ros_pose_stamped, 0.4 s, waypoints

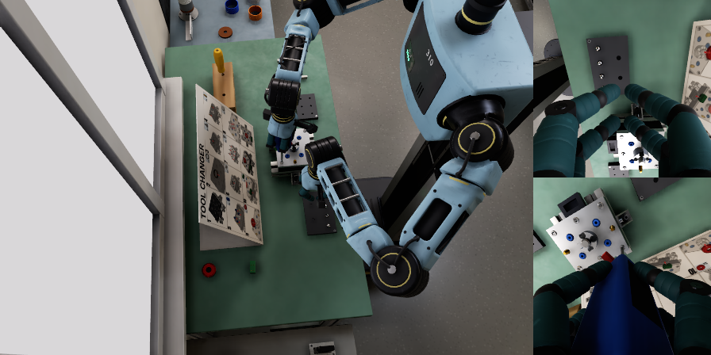R 417 -1 1067, 1 -1 -100, 44 90 -1, 18, tips 20 -16 129, 19 18 130, -19 16 130, -19 -17 130. L 340 147 1034, 0 0 -100, 100 -7 0, 3, tips 19 10 131, 19 -10 131, -19 -9 131, -19 10 131. Base. Camera 482 577 2106, -1 -41 -91, -100 8 -2
right_pose: {position: {x: 0.4170, y: -0.0013, z: 1.0665}, orientation: {x: 0.225, y: 0.974, z: -0.005, w: 0.007}}
right_gripper: {position: 0.0180}
right_thumb: {thumb_x: 0.0203, thumb_y: -0.0163, thumb_z: 0.1289}
right_index: {index_x: 0.0186, index_y: 0.0179, index_z: 0.1298}
right_middle: {middle_x: -0.0186, middle_y: 0.0165, middle_z: 0.1298}
right_ring: {ring_x: -0.0186, ring_y: -0.0167, ring_z: 0.1298}
left_pose: {position: {x: 0.3403, y: 0.1471, z: 1.0335}, orientation: {x: -0.730, y: -0.683, z: -0.002, w: 0.001}}
left_gripper: {position: 0.0034}
left_thumb: {thumb_x: 0.0186, thumb_y: 0.0100, thumb_z: 0.1311}
left_index: {index_x: 0.0186, index_y: -0.0096, index_z: 0.1309}
left_middle: {middle_x: -0.0186, middle_y: -0.0093, middle_z: 0.1306}
left_ring: {ring_x: -0.0186, ring_y: 0.0097, ring_z: 0.1308}
base: {forward: 0.0000, left: 0.0000, turn_left: 0.000}

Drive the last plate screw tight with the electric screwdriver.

right_pose: {position: {x: 0.4166, y: -0.0017, z: 1.0704}, orientation: {x: 0.225, y: 0.974, z: -0.004, w: 0.007}}
right_gripper: {position: 0.0031}
right_thumb: {thumb_x: 0.0181, thumb_y: 0.0086, thumb_z: 0.1157}
right_index: {index_x: 0.0186, index_y: -0.0210, index_z: 0.1048}
right_middle: {middle_x: -0.0186, middle_y: -0.0214, middle_z: 0.1049}
right_ring: {ring_x: -0.0166, ring_y: 0.0221, ring_z: 0.1041}
left_pose: {position: {x: 0.3403, y: 0.1472, z: 1.0335}, orientation: {x: -0.730, y: -0.683, z: -0.002, w: 0.002}}
left_thumb: {thumb_x: 0.0186, thumb_y: 0.0096, thumb_z: 0.1303}
left_index: {index_x: 0.0186, index_y: -0.0090, index_z: 0.1310}
left_middle: {middle_x: -0.0186, middle_y: -0.0094, middle_z: 0.1306}
left_ring: {ring_x: -0.0186, ring_y: 0.0096, ring_z: 0.1308}
base: {forward: 0.0000, left: -0.0001, turn_left: 0.000}
